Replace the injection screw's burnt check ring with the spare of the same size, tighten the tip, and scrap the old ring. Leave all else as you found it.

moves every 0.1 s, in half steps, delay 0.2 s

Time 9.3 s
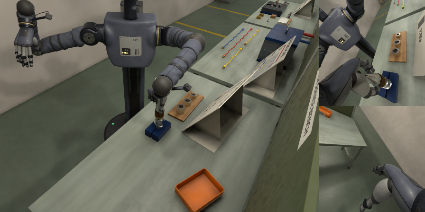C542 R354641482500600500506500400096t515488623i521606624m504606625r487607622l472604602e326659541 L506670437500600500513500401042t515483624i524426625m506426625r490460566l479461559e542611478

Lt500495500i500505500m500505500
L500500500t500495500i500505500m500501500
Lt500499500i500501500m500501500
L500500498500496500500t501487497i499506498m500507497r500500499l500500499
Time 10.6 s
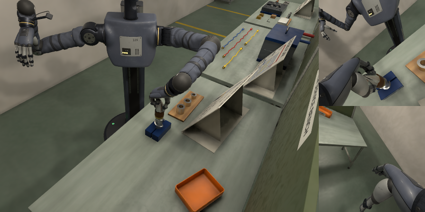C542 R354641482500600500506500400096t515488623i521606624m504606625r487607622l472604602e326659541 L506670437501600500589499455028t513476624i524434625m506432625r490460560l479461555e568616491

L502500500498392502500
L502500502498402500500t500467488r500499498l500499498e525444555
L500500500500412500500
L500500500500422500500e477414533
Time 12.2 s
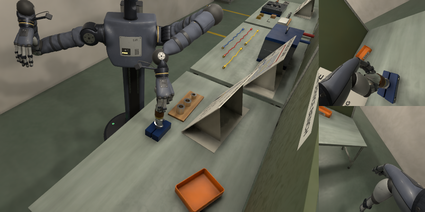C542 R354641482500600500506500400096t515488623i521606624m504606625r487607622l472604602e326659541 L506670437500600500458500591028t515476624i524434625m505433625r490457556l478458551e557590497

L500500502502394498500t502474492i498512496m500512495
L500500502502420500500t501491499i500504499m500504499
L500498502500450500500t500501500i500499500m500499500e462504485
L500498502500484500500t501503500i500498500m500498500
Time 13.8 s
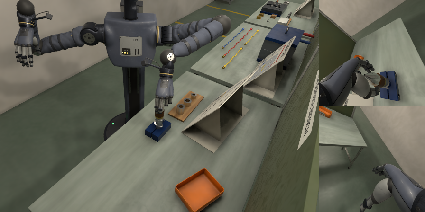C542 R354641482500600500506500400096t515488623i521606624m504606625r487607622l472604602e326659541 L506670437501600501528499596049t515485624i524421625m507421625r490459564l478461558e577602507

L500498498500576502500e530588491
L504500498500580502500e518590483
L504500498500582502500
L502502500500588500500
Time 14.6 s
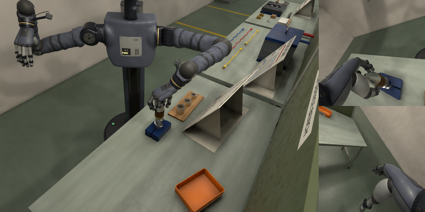C542 R354641482500600500506500400096t515488623i521606624m504606625r487607622l472604602e326659541 L506669437500600500599500513049t515485624i524421625m507422625r490459566l479461559e579625498

L500502500500610498500e412502438
L500500500500612498500t500495500i500505500m500505500
L498498500500612498500e405488451
L498500500500596496500t500495500i500505500m500505500e421466470
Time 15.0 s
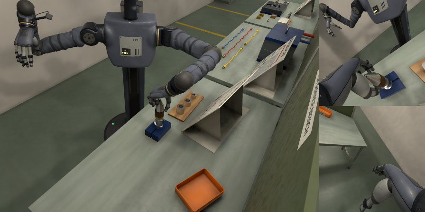C542 R354641482500600500506500400096t515488623i521606624m504606625r487607622l472604602e326659541 L506670437499600500571500429049t515485624i524421625m507422625r490459566l479461559e558628482

L502498500500566496500t500496500i500505500m500505500e442448484
L504498500500538496500t500496500i500505500m500505500
L502498500498516498500t500496500i500505500m500505500e488484500
Lt500496500i500506500m500506500
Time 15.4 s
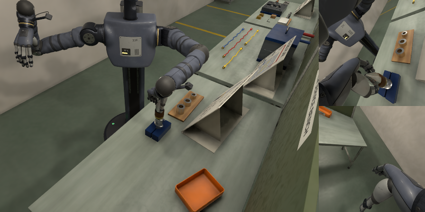C542 R354642482500600500506500400096t515488623i521606624m504606625r487607622l472604602e326659541 L506670437499600501520501402038t515480624i524427626m507427625r490459566l479461559e547622477

L502500498t500501500i500503500m500501500
Lt501488497i499506498m499506497r500500499l500500499
Lt502475493i499512497m499512495r500500497l500500497
L502500498500492500500t503468489i498515495m499515493
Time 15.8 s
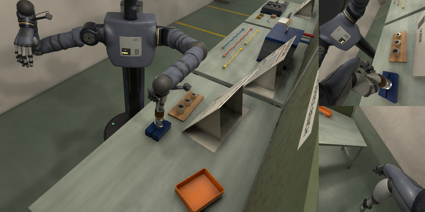C542 R354641482500600500506500400096t515488623i521606624m504606625r487607622l472604602e326659541 L506669437500600500513500401033t515479625i524431626m507431626r490459566l479461559e546620477

L500500500500476500500t502473491m500514495r500500497
L500500500500450500500t503474492r500500497l501499498e532498513
L502498500498418500500t503476493i498514496m500513496l501499498
L502498500498398500500m500512496r500500497l501499498e583496540
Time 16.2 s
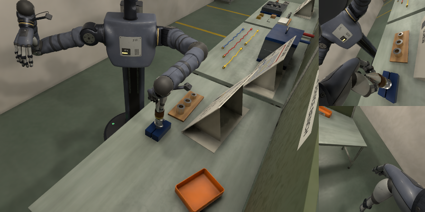C542 R354641482500600500506500400096t515488623i521606624m504606625r487607622l472604602e326659541 L506670437500600500521500402028t515475624i524432625m506432625r490459563l479461557e547621477

L502498500500392500500t503477493i498513497r500499497l500500498e589490552
L502498500500390500500l500500498
L502498500498390500500r500499497l500500498e584480568
L502498500498390500500
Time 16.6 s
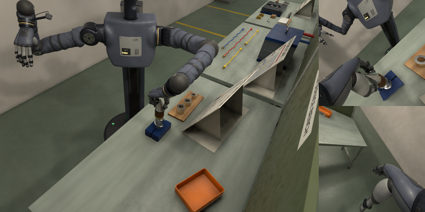C542 R354641482500600500506500400096t515488623i521606624m504606625r487607622l472604602e326659541 L506669437501600501585499447029t514476624i524432625m506432625r490459559l479460554e566619488

L502500500498390500500e560464572
L500500500498396502500m500511496r500499499l500499499
L500498500498410502500e519444551
L500498500498420500500
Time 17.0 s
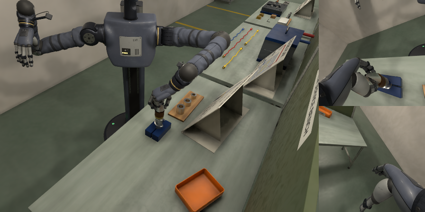C542 R354641482500600500506500400096t515488623i521606624m504606625r487607622l472604602e326659541 L506669437501600501599499516029t514476624i524432625m506432625r490458557l479460552e577614500

L500498500498426498500t504478493
L498498502500432500500t504478494
L500498502500436500500
L500498500500436500500e458444503
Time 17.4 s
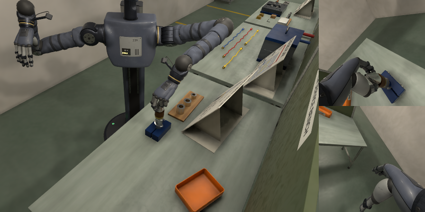C542 R354641482500600500506500400096t515488623i521606624m504606625r487607622l472604602e326659541 L506669437500600500571500571029t514476624i524432625m506432625r490458556l478459551e577601508

L498498502500432498500e474480489
L498498502500428498500e485506476
L498500500500422500500e483518464
L498500500502408500500e471528447
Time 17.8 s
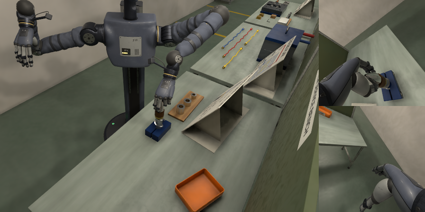C542 R354641482500600500506500400096t515488623i521606624m504606625r487607622l472604602e326659541 L506669437500600500529500596029t514476624i524432625m506433625r490458556l478459551e570590509

L498498500502396500500
L498498500500390500500
L498498500500388498500
L498498500502388498500t505476493i498511497m500509497
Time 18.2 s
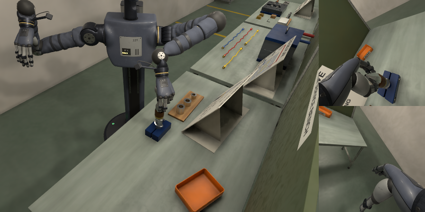C542 R354641482500600500506500400096t515488623i521606624m504606625r487607622l472604602e326659541 L506669437499600500455500589029t514477624i524433625m506433625r490458556l478459551e558592497

L498498500502398500500t504484496i499507498m500506498e419504458
L498498500502424500500t501496500i500502500m500502500
L498498500502456500500t500501500i500499500m500499500
L498498500502488500500t501502500i500497500m500498500
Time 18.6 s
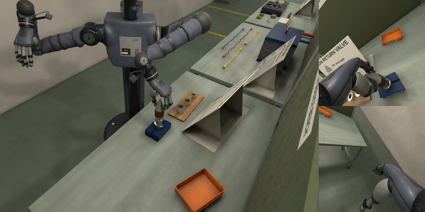C542 R354641482500600500506500400096t515488623i521606624m504606625r487607622l472604602e326659541 L506669437500600499406500533029t514477624i524433625m506433625r490458556l478459551e543592488

L498500500502522500500t501503500i500496500m500497500
L500500502502564500500t501505500i500494500m500495500r500500501l500500501e541492523
L500500502502596500500t501507500i500491500m500490499r500501502
L500500502502608500500t501505500r500502506l501502505e589502542
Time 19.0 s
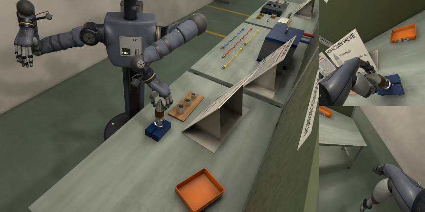C542 R354641482500600500506500400096t515488623i521606624m504606625r487607622l472604602e326659541 L506669436501600500404501529035t514479624i524430626m506430626r490458556l478459551e543593488

L502500502500610502500m500495500r500501504l500501503
L502502502500612502500l501503504e601528553
L500502502500608500500r500500502l501502503
L500500500500598500500m500501500l501501503
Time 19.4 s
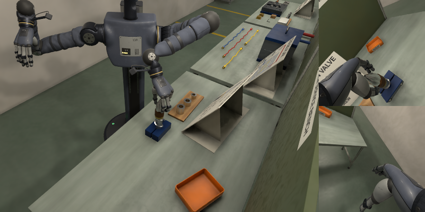C542 R354641482500600500506500400096t515488623i521606624m504606625r487607622l472604602e326659541 L506669436500600500451500587050t515485624i524421626m506420625r490459561l478460555e560593496

L502500500500588502500r500500502e561540536
L502500500500582502500t500499500r500500502
L502500498500580502500r500500502l500499501
L500500498502576502500r500500502e532568499
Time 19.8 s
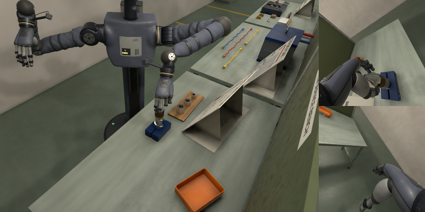C542 R354641482500600500506500400096t515488623i521606624m504606625r487607622l472604602e326659541 L506669437501600500523500597050t515486624i524421626m506421625r490459563l479462558e576601506

L500500498502576502500e524584487
L502502500502580500500
L502502500500584500500
L500500500500590502500
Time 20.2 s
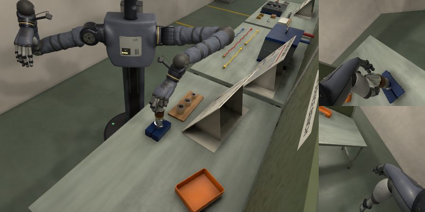C542 R354641482500600500506500400096t515488623i521606624m504606625r487607622l472604602e326659541 L506669437501600500573499568049t515485624i524421626m506421625r490459565l479461559e582614506

L500500500500598500500
L500500500500604500500
L500502498500608500500e428514432
L500502500500612500500
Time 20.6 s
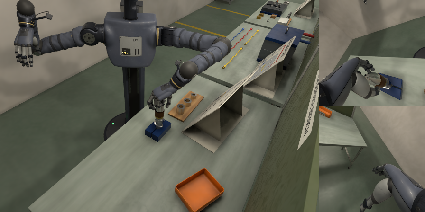C542 R354641482500600500506500400096t515488623i521606624m504606625r487607622l472604602e326659541 L506669437501600500600499498049t515485624i524421626m506421625r490459565l479461559e575626494

L498500500500612498500t500497500i500503500m500502500
L498500500500612498500t500495500i500505500m500505500e404496443
L500500500500610496500i500506500e407484455
L500500500500586496500t500495500i500506500m500505500e429466474
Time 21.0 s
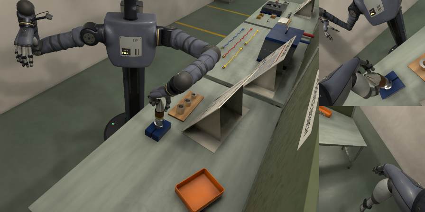C542 R354641482500600500506500400096t515488623i521606624m504606625r487607622l472604602e326659541 L506669437499600499573500432048t515485625i524421626m506422625r490459565l479461559e562627484

L502500500500558496500t500496500i500506500m500505500e450454489
L504498500500530498500t500496500i500506500m500505500
L502498500500510498500t500496500i499506500m500505500
Lt500500499i499501500m500505500
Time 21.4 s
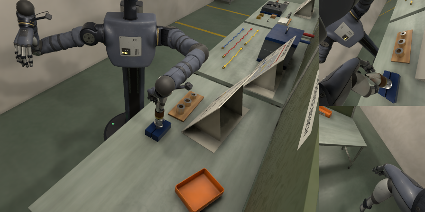C542 R354641482500600500506500400096t515488623i521606624m504606625r487607622l472604602e326659541 L506669437499600500518500402036t515479625i524429626m506428625r490459565l479461559e547621477

Lt501493499i499504499m500503499
Lt501484496i499509497m500506497r500500498l500500498
L500500500498488500500t502476494i499513496m500510496r500500497
L500500500498470500500l501500497e520494509
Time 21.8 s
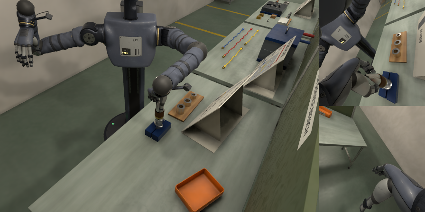C542 R354641482500600500506500400096t515488623i521606624m504606625r487607622l472604602e326659541 L506669437500600501513501401032t515478624i524431626m506431626r490459565l479461559e545620477

L500500500500440500500i498513497m499511497r500500497
L500498500500410500500r500500497l501499498e565496530
L502498500500394500500l500500498
L502500500498392500500t502477493m500510496r500500497l500500498e591490555
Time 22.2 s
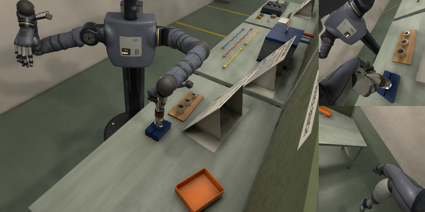C542 R354641482500600500506500400096t515488623i521606624m504606625r487607622l472604602e326659541 L506669437501600500545500411029t515476624i524432625m506432625r490459562l479461556e554620481

L500500500498392502500
L500500500498390502500r500499497l500499498e580480568
L502500498500390500500
L502500498500392500500e552462567
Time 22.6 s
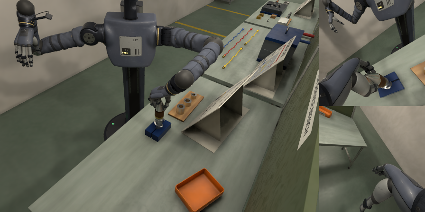C542 R354641482500600500506500400096t515488623i521606624m504606625r487607622l472604602e326659541 L506669437501600500592499461029t514476624i524433626m506432625r491459559l479460554e568618490

L500498500498402500500r499499498l500499498
L500498500498414500500e511438546
L500498500498422500500
L500498500498428500500
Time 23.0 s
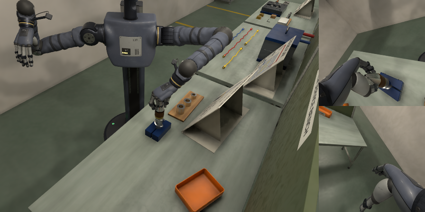C542 R354641482500600500506500400096t515488623i521606624m504606625r487607622l472604602e326659541 L506669437501600501592499539029t514476624i524433626m506432625r490458557l479459552e579610504

L500500500500434500500e456414517
L500498500500436500500t504477493r500499500
L500498500500436498500e448440503
L500500500500434500500e470480491
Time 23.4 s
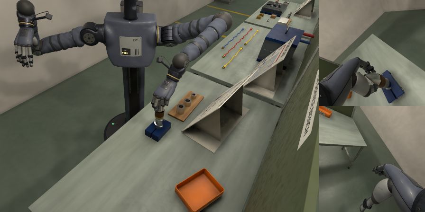C542 R354641482500600500506500400096t515488623i521606624m504606625r487607622l472604602e326659541 L506669437500600500554500584029t514476624i524433626m506432625r490458556l478459551e570589510

L500500500500430500500e483504480
L500500500500424500500e483518464
L500500498502408500500e475530447
L500498498502396500500e450520439
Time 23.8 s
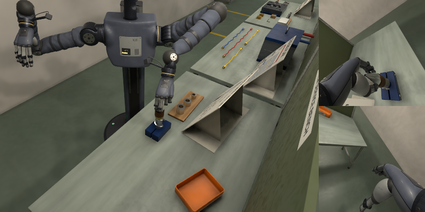C542 R354641482500600500506500400096t515488623i521606624m504606625r487607622l472604602e326659541 L506669437500600500514500599029t515476624i524432626m506432625r490457556l478459551e566587508

L500498500500390500500
L498500500500390498500
L498498500502390498500e405494455
L500498500502400500500t502486497i499507498m500506498
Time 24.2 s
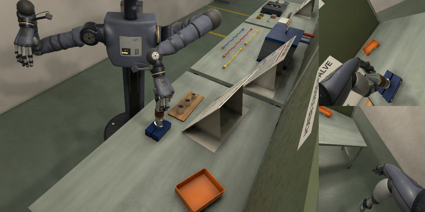C542 R354641482500600500506500400096t515488623i521606624m504606625r487607622l472604602e326659541 L506669437500600499435500576029t515476624i524433626m506432625r490457556l478459551e552590494

L500498500500426500500t501498500i500501500m500501500
L500498500500460500500t501501500i500499500m500499500
L500500500502492502500t501502500i500497500m500498500
L500500500502526502500t501503500i500496500m500497500
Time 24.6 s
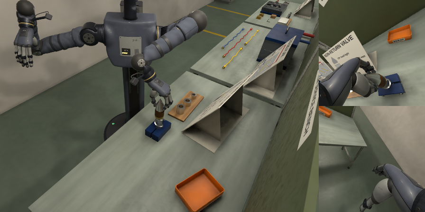C542 R354642482500600500506500400096t515488623i521606624m504606625r487607622l472604602e326659541 L506669437501600500404501527030t514477624i525432626m506431625r490457556l478459551e541591488

L500500500500568500500t501505500i500492500m500494500r500501501l500501501e543486525
L500500500500598500500t500508500i499491500m500491500r500501502l501502503
L500500502502610500500t500505500m500494500r500502506l501502505e589502544
L502500502500612502500r500501504
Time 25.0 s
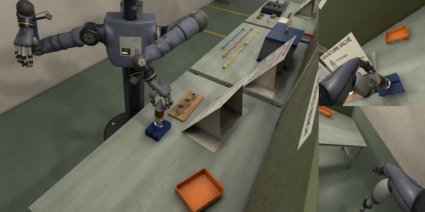C542 R354641482500600500506500400096t515488623i521606624m504606625r487607622l472604602e326659541 L506669436500600500410500544038t515480624i525427626m506428625r490457556l478459551e544590490

L500500502500612502500e613548545
L500500502500608500500r500502503l500500502
L502500500500598500500r500502503
L502500500500592502500r500501503l500500502
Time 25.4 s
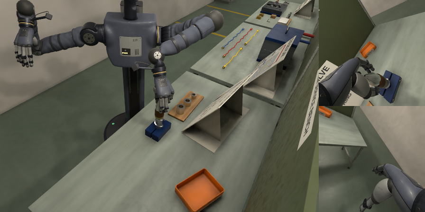C542 R354641482500600500506500400096t515488623i521606624m504606625r487607622l472604602e326659541 L506669437500600500472500596049t515485624i524421626m506421625r490459561l479461556e565594500

L500500500500586502500r500500502l500500502
L500500498500580502500
L500500498500576502500r500499501l500500502e528570497
L502500498500578502500r500499501e520586485
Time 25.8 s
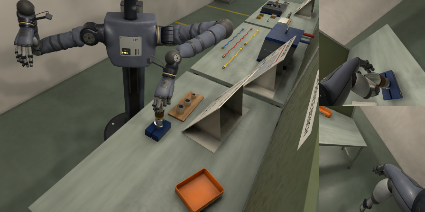C542 R354641482500600500506500400096t515488623i521606624m504606625r487607622l472604602e326659541 L506669437501600500547499588049t515485624i524421626m506421625r490461565l478461558e580607507

L504502498502580502500
L502500500502584502500
L498500500500594500500
L498500500500604500500
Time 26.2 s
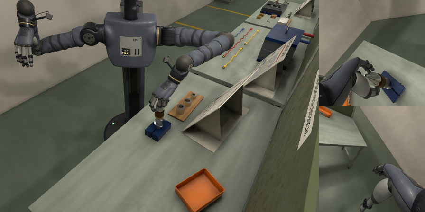C542 R354641482500600500506500400096t515488623i521606624m504606625r487607622l472604602e326659541 L506669437501600500584499553049t515485624i524421626m506421625r490460566l478461560e583619504

L498500500500608500500e438516436
L500502498500610500500
L500500500500612500500
L500500500500612498500t500495500i500505500m500505500e406500437
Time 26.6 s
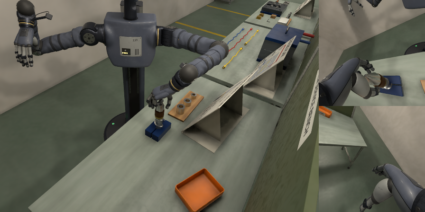C542 R354641482500600500506500400096t515488623i521606624m504606625r487607622l472604602e326659541 L506669437500600500596500472049t515485624i524421626m506421625r490460566l478461560e570626489

L500500500500612498500
L500500500500604496500t500495500i500506500m500505500e413478462
L500502500500578496500t500496500i500506500m500505500e435456480
L502498500500550496500t500496500i500506500m500505500e456450493
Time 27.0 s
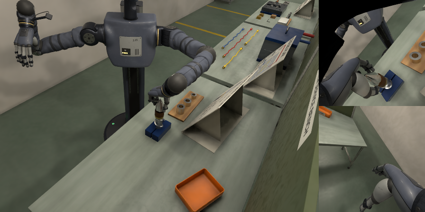C542 R354641482500600500506500400096t515488623i521606624m504606625r487607622l472604602e326659541 L506669437498600500544501410041t515482624i524425626m506426625r490460566l478461560e551626478

L502498500500524498500t500496500i500507500m500505500
Lt500496500i500507500m500505500
Lt500496499i500504499m500502499
Lt501487497i499507498m500505498r500500498l501500498
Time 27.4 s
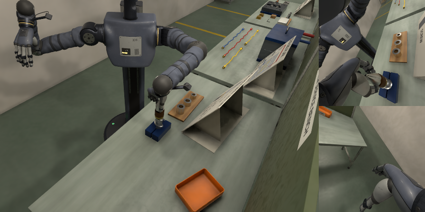C542 R354641482500600500506500400096t515488623i521606624m504606625r487607622l472604602e326659541 L506669437500600501513501401033t515479625i524430626m506430626r490460566l478461560e545620477

L502500498498496498500t502479494i498511496m500509496r500500497
L502500500498482498500t502477494i498512496m500511496l501499497
L502498500500462500500i498514496m500512496r500500497l501500497
L502498500500432500500r500500497e545496519
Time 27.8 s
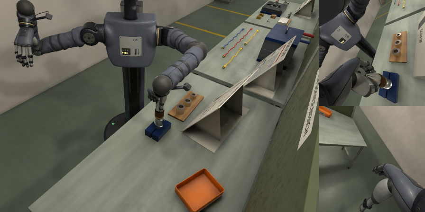C542 R354641482500600500506500400096t515488623i521606624m504606625r487607622l472604602e326659541 L506669437500600500514500401030t515476624i524432626m506431625r490460564l479461558e546620477

L500498500498404500500t503478494l500500498
L502498500498392500500r500500497l500500498e589490548
L502498500500390502500
L502498500500390502500t504478494r500499497l500499498e586482566
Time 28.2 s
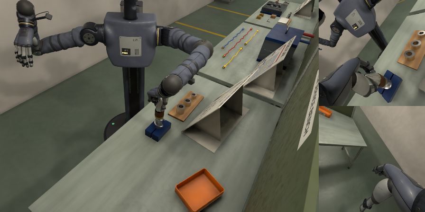C542 R354641482500600500506500400096t515488623i521606624m504606625r487607622l472604602e326659541 L506669437501600500566499425029t514476624i524432625m506432625r490460561l479460555e560619484

L500498500498390502500
L500498500498390500500e566470572
L500498500498392502500r499499498l500499498e548458567
L500498502498404502500
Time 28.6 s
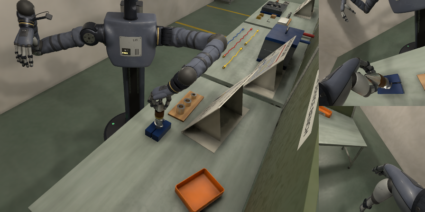C542 R354641482500600500506500400096t515488623i521606624m504606625r487607622l472604602e326659541 L506669437501600500600499497028t514476624i524433625m506433625r490459558l479460553e576614498

L500498502498416502500e505438542
L500498500500424500500m499510496r500498499
L498498502500430500500e463414523
L498498502500436500500
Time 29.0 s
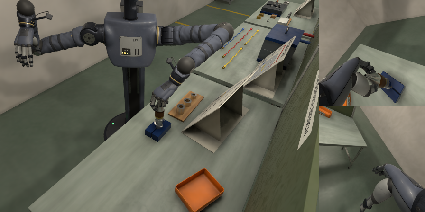C542 R354641482500600500506500400096t515488623i521606624m504606625r487607622l472604602e326659541 L506669437500600500579500562028t514476624i524433625m506433625r490459556l478459551e577601508

L498498500500438498500e440418512
L500498500500436498500t505477494e448444503
L500498502498434498500e468476491
L498498500498432500500e483500480
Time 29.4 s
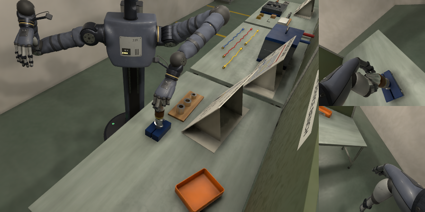C542 R354641482500600500506500400096t515488623i521606624m504606625r487607622l472604602e326659541 L506669437500600501541499591028t514476624i524433625m505433625r490457556l478459551e567586510

L498498500500424500500e483518464
L498498500500406498500e473532445
L498498500500394498500e456536433
L498498500500390498500
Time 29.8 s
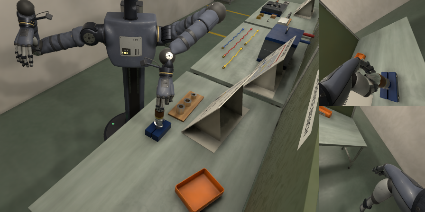C542 R354641482500600500506500400096t515488623i521606624m504606625r487607622l472604602e326659541 L506669437499600500487500599028t515476624i524432625m505433625r490457556l478459551e563589503

L498498498500390498500
L498498498500390498500
L498498500502404498500t503488498i499506499m500505499e425506462
L498498500502432500500t501500500i500499500m500501500
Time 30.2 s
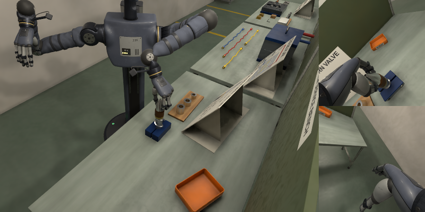C542 R354641482500600500506500400096t515488623i521606624m504606625r487607622l472604602e326659541 L506669437500600500425500567028t514476624i524433625m505433625r490457556l478459551e551591493

L498498500500466500500t501502500i500498500m500499500
L498498500502498500500t501503500i500497500m500498500
L498498500502536498500t501503500i500497500m500497499
L500500500502576500500t501507500i500492500m500492500r500501502l500501501e549490527
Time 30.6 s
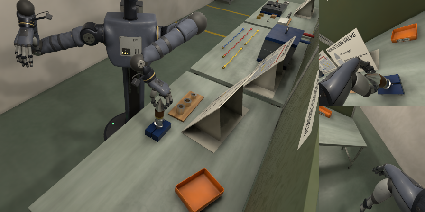C542 R354641482500600500506500400096t515488623i521606624m504606625r487607622l472604602e326659541 L506669437500600499402500521032t513478624i524431626m505432626r490457556l478459551e541592488

L500500502502602500500i500492500m501490499r500503503l501503503
L502500502500610500500r500502506l501502505
L502500502500610502500t500501500m501497500r500501504l500501503e599520549
L502500500500610502500r500500503l500500502
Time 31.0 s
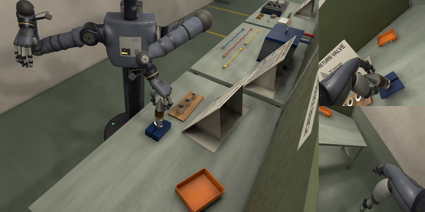C542 R354642482500600500506500400096t515488623i521606624m504606625r487607622l472604602e326659541 L506668436500600501424500565045t515484624i524424626m505424625r490458557l478460552e550591493

L500500500500606500500r500500502l500500502e589538546
L500500502500596500500r500500502
L502500502500586502500r500500502
L502500498500582502500r500500502l501500502
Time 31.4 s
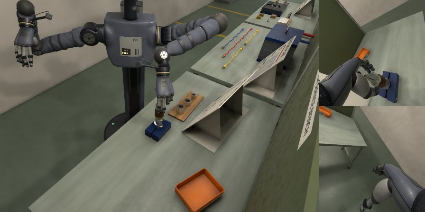C542 R354641482500600500506500400096t515488623i521606624m504606625r487607622l472604602e326659541 L506668437501600501495499600049t515485624i524421626m506421625r490460562l478461556e570597503

L500500498500578502500r500500502e536560507
L500500498500576502500r500500502e532580495
L502502500502578500500r500500502l500500501
L504502500502582500500
